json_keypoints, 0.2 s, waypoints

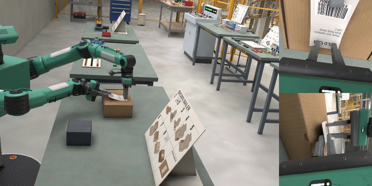R 673 196 103, 73 63 -25, 20 16 97, 8. L 757 247 93, 0 0 -100, -51 86 0, 30. Base. Camera 1382 -1277 760, -31 88 -36, 93 36 8
{"right": {"points": [585.1, 120.0, 133.9, 670.2, 193.6, 89.8, 675.7, 198.2, 117.1]}, "left": {"points": [756.4, 247.0, 212.8, 744.0, 269.1, 92.8, 769.7, 225.6, 92.8]}, "base": [0.0, 0.0, 0.000]}

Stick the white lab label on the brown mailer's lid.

{"right": {"points": [559.4, 96.6, 141.5, 641.6, 166.5, 81.1, 653.7, 176.6, 139.1]}, "left": {"points": [756.1, 247.6, 213.5, 743.6, 268.7, 93.4, 769.1, 225.1, 93.7]}, "base": [-0.1, -0.1, 0.000]}
